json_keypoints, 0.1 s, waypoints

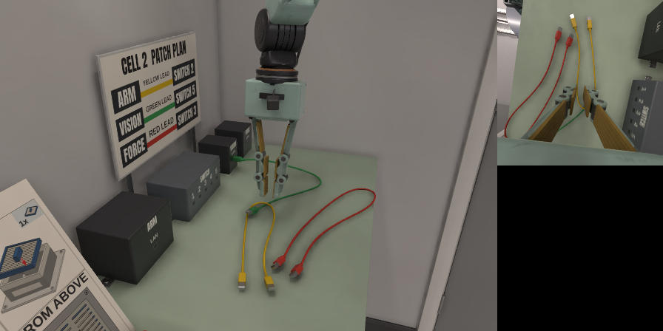R 562 -558 100, -1 15 -99, 100 3 0, 18. Base. Camera 367 200 525, 28 -86 -43, -95 -31 0
{"arm": {"points": [562.5, -576.9, 218.2, 542.4, -559.0, 99.7, 580.9, -557.8, 99.6]}, "base": [0.0, 0.0, 0.000]}

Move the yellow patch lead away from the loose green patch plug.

{"arm": {"points": [560.5, -575.2, 197.6, 540.8, -565.8, 78.0, 579.1, -562.1, 78.2]}}
